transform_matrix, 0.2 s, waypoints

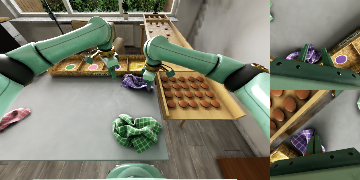R 543 -78 833, 1 -1 -100, -91 42 -2, 2. L 584 121 872, 0 0 -100, 84 54 0, 40. Base. Head 0 52. Camera 216 0 1206, 62 0 -78, 0 -100 0
right matrix: -0.415 -0.910 0.015 0.543 -0.910 0.415 -0.006 -0.078 -0.001 -0.016 -1.000 0.833; gripper: 0.002
left matrix: -0.538 0.843 0.003 0.584 0.843 0.538 0.001 0.121 -0.001 0.003 -1.000 0.872; gripper: 0.040
base: 0.000 0.000 0.000
head: -0.002 0.901

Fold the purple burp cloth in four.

right matrix: -0.366 -0.930 0.037 0.550 -0.931 0.366 -0.001 -0.081 -0.013 -0.034 -0.999 0.860; gripper: 0.000
left matrix: -0.537 0.844 0.003 0.584 0.844 0.537 0.002 0.121 0.000 0.003 -1.000 0.872
head: -0.003 0.900
